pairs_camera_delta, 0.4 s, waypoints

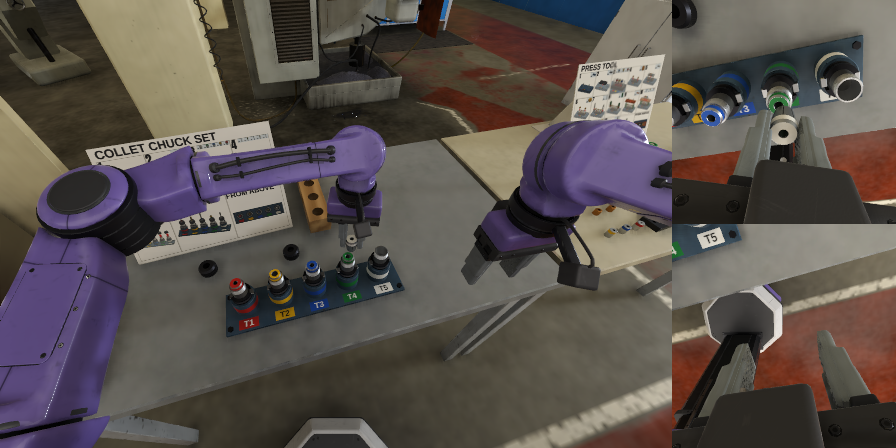R 247 74 429, 0 66 76, 98 -15 12, 59. L 33 33 562, -1 67 74, 99 9 -7, 25. Base. Head 0 49. Camera 1474, 0 -66 -75

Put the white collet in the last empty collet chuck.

R: position x=+0 y=+0 z=+0 rotation rx=+0.0 ry=-0.1 rz=+0.0 | L: position x=+72 y=-10 z=+18 rotation rx=+0.4 ry=+1.9 rz=+2.0 grip=-24 | base forward=+0 left=+0 turn_left=+0.0
